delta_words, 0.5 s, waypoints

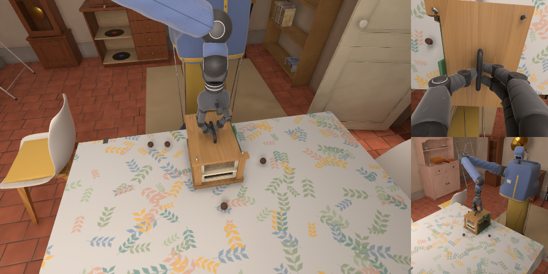R 27 573 586, 0 100 0, -99 0 -17, 6, tips 0 -16 175, 15 12 177, -15 13 177. Base. Camera 785, 0 73 68, 100 0 0

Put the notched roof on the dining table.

R right 1 up 14 close 6t500525487i500480491m500479490 B500500500
